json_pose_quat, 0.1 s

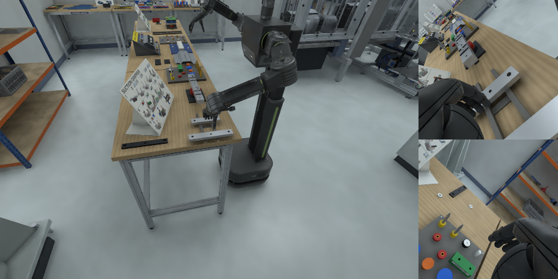R 360 -441 1210, 0 0 -100, 100 0 0, 81, tips 13 -10 103, 18 89 104, 3 89 105, -11 90 102, -24 88 86. L 445 386 990, 0 0 -100, 0 100 0, 67, tips 13 1 105, 18 -79 105, 3 -80 105, -10 -80 102, -23 -78 91. Base. Camera 659 1154 1595, -19 -72 -67, -97 23 2
{"right": {"position": [0.360, -0.441, 1.210], "rotation": [0.001, -0.707, -0.707, 0.000], "gripper": 0.081, "thumb": [0.013, -0.010, 0.103], "index": [0.018, 0.089, 0.104], "middle": [0.003, 0.089, 0.105], "ring": [-0.011, 0.090, 0.102], "little": [-0.024, 0.088, 0.086]}, "left": {"position": [0.445, 0.386, 0.990], "rotation": [0.002, -0.001, -1.000, 0.002], "gripper": 0.067, "thumb": [0.013, 0.001, 0.105], "index": [0.018, -0.079, 0.105], "middle": [0.003, -0.080, 0.105], "ring": [-0.010, -0.080, 0.102], "little": [-0.023, -0.078, 0.091]}, "base": [0.000, 0.000, 0.000]}

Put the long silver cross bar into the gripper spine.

{"left": {"position": [0.446, 0.386, 0.964], "rotation": [0.002, 0.000, -1.000, 0.001], "thumb": [0.013, 0.000, 0.105], "little": [-0.024, -0.080, 0.089]}}
